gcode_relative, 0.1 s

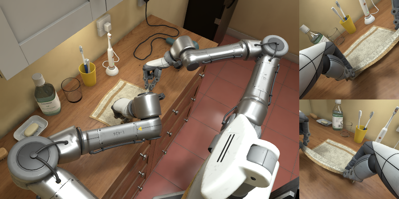R 483 -316 84, -11 39 -92, 96 27 0, 0, tips 17 41 135, 18 59 137, 7 48 68, -11 47 60. L 465 -124 84, -1 0 -100, -100 7 1, 0, tips 17 -44 135, 17 -62 136, 7 -49 67, -11 -47 60. Camera 155 263 877, 29 -53 -80, -83 -55 6

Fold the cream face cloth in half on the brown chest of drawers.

T1 G91 G1 X13.1 Y0.3 Z-0.4 A0.0 B0.0 C0.0 S0.4
T2 G91 G1 X13.4 Y0.6 Z-0.1
